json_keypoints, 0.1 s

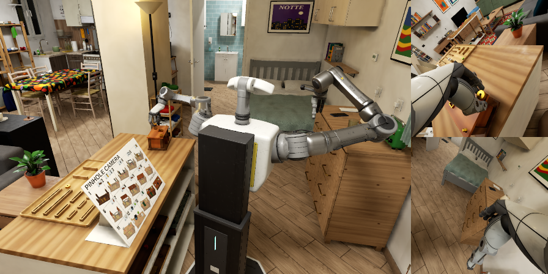R 546 -238 326, 0 0 -100, 100 0 0, 104, tips 9 -10 133, 25 112 135, 7 113 135, -11 113 131. L 379 778 118, 1 1 -100, 99 -16 1, 27, tips 15 -29 134, 26 -72 135, 7 -72 135, -11 -44 71. Base. Camera -930 -368 808, 79 44 -42, 49 -87 0
{"right": {"points": [546.1, -237.9, 445.9, 484.1, -237.9, 326.0, 607.8, -237.8, 325.8], "thumb": [8.8, -10.0, 133.1], "index": [24.9, 112.2, 134.9], "middle": [6.5, 112.7, 135.3], "ring": [-11.4, 113.1, 131.3]}, "left": {"points": [378.3, 777.0, 238.0, 402.8, 774.2, 118.2, 356.1, 781.7, 117.8], "thumb": [15.0, -28.9, 134.5], "index": [25.7, -72.4, 135.3], "middle": [7.2, -72.5, 135.0], "ring": [-10.7, -43.7, 71.0]}, "base": [0.0, 0.0, 0.000]}

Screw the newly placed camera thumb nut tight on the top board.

{"right": {"points": [546.1, -236.7, 447.2, 484.1, -236.8, 327.3, 607.8, -236.7, 327.1]}, "left": {"points": [377.5, 778.8, 239.3, 401.0, 779.5, 119.2, 353.6, 778.0, 119.3], "thumb": [14.7, -28.2, 134.4], "ring": [-10.7, -43.6, 70.7]}, "base": [0.1, 0.0, 0.000]}
